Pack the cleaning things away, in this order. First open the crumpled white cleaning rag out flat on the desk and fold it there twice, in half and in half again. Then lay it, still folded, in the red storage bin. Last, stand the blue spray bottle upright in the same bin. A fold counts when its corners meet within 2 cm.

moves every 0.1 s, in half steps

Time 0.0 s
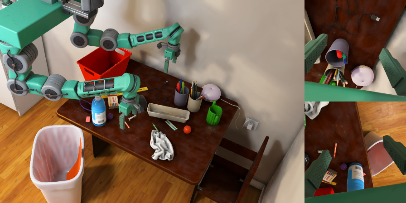C545 R492810523500600500451500413104e403773539 L550810634500600500549500587104e460773644

hold
R500494500 L500494500
R500482500e500482500 L500480500e500482500
R500464500e500466500 L500464500e500466500
R500452500e500456500 L500452500e500454500
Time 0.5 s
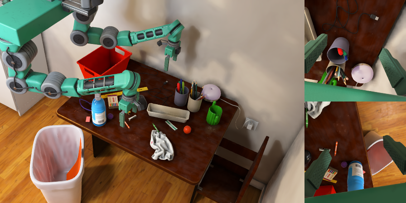C545 R492804523500600500451500413104e403770539 L550804634500600500549500587104e460770644

R500450500e500452500 L500450500e500452500
R500452500e500452500 L500452500e502452501
R500458500e500456500 L500458500e500458500
R500466500e500462500 L500468500e500462500
Re500478500 L500484500e499478502
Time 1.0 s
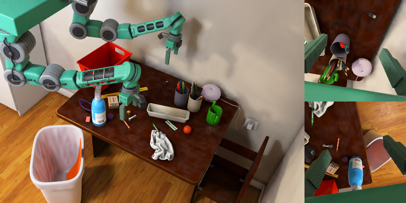C545 R492793523500600500451500413104e403758539 L550793634500600500549500587104e460758644

hold
hold
R500498500
hold
hold
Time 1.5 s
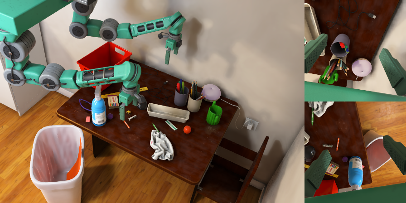C545 R492793523500600500451500413104e403757539 L550793634500600500549500587104e460757644

B508502500
B523505499
B535507498
B538507498
B530506498
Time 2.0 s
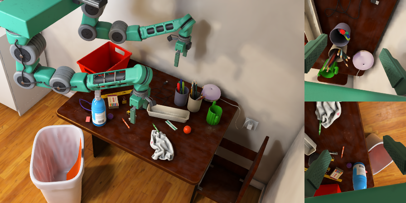C545 R507793518500600500451500413104e415757535 L564793628500600500549500587104e472757640

B515503499
hold
hold
hold
hold
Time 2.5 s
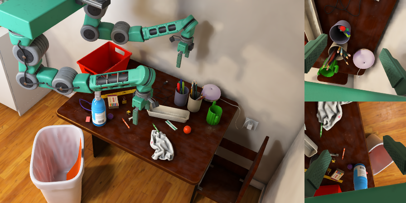C545 R508793517500600500451500413104e419757533 L566793627500600500549500587104e476757638

hold
hold
R504506495500486500495 L489506478500510500495e494512495
R510512490500468500485 L478512454500522500485
R515518484500452500500 L463520427500534500500
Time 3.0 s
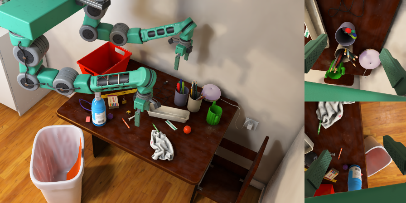C545 R509795516500600500465500406104e420757533 L563795621500600500558500581104e474759637

R521522481500438500473 L457522410500542500473
R522530479500428500500 L450528396500550500500
R522530479498426499470 L446530391500552500470
R522532479498426499500 L446534391499552502500
R523538477500426500478 L447538394499550502478
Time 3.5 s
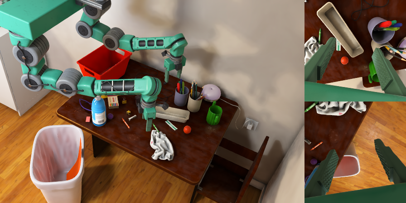C545 R515803510499600500530500405067e424757531 L549803593500600500588500547066e467763632

R523544477501430498500 L449546398499548502500
R521550481501434498490 L452550403500544500490
R518558484500440500500 L455558408500542500500
R518560484498446499493 L460562415497538500493
R518566484500448497500 L463566422497536500500
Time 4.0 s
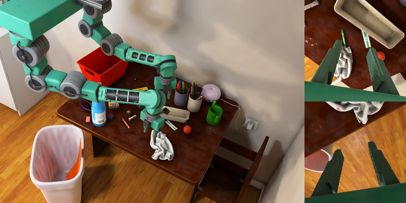C545 R520816506499600500574501432048e429758529 L538816571500600501599500512047e464769627

R515568484501452498495 L463568424498532499495
R514568486500454500500 L463568427500530500500
R514560486498460499500 L470560435500528500500
R512548489500468497500e509500495 L477548451497522500500
R508534493501478498500e507500495 L485532465497516500500e499504494
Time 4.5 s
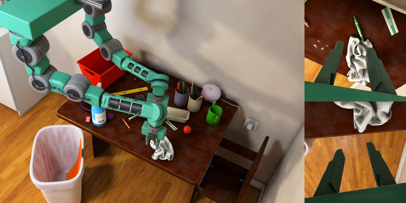C545 R524833502500600500595500468043e433761527 L528833552500600500599500484042e464774621

R504516498e503502500 L492516484
R501506498498496499497 L499504494500502500497
R500498500
R499500502500500500500
hold
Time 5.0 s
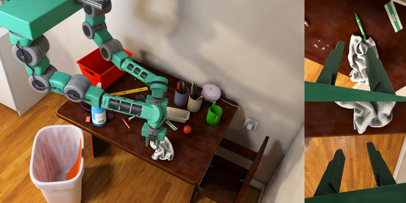C545 R524835502500600500596500471043e433761527 L528834551500600500598500482039e464774620

hold
hold
hold
hold
hold
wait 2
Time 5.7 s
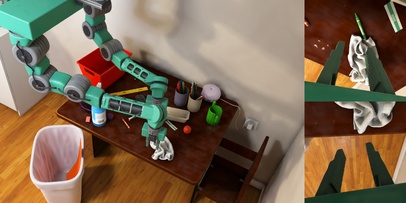C545 R524834502500600500596500470040e433761526 L528834551500600500598500482039e464774620

R502518504500504500496e504494501 L499520494498498499496e500494497
R504540511500506500488e504492501 L497540488498498499488e502502494
R503562518500508500500 L497562482500498500500
R505576519500510500492 L496574479500496500483
R506576518500512500500 L498576480
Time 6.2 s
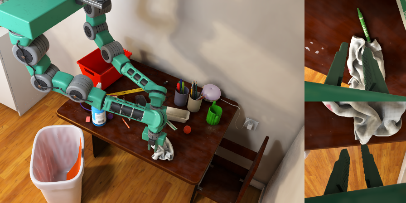C545 R525848505499600500593501464023e436762527 L527848547500600500599500485024e465776618

R506572515500510500500 L498572483498498499500
R503560510 L499562489498498499500
R501548506500502497500 L499548494
R500538500 L500538497
R500532500500500500492 L501530498498500499492
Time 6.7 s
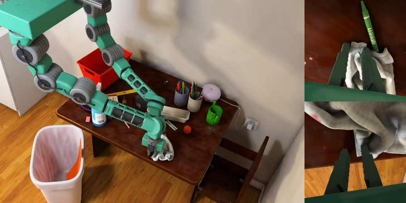C545 R525862507500600500592500460022e439766527 L527862545500600500599500486022e467778615

R501520498500500500500 L502520501
R497512500500500500479 L499514502500500500478
R493514502 L493516505
R492516501
L492516507
